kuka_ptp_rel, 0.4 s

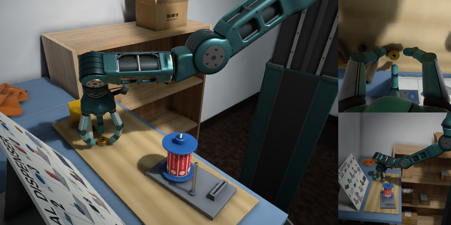R joints 42 46 45 -40 -88 -93, 433 -409 897, 0 0 -100, 62 79 0, 47, tips 0 -32 153, 27 16 153, -28 16 153. Torso joints 738. Camera 827 84 1344, -72 -48 -51, -57 82 4

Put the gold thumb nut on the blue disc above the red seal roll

PTP_REL {A1 0.02, A2 0.58, A3 -3.62, A4 -0.12, A5 2.35, A6 1.95}
GRIP(24.3)
SET_thumb({thumb_x 0.0, thumb_y 9.7, thumb_z -0.5})
SET_index({index_x -9.0, index_y -5.7, index_z 0.0})
SET_middle({middle_x 8.0, middle_y -4.4, middle_z -0.5})
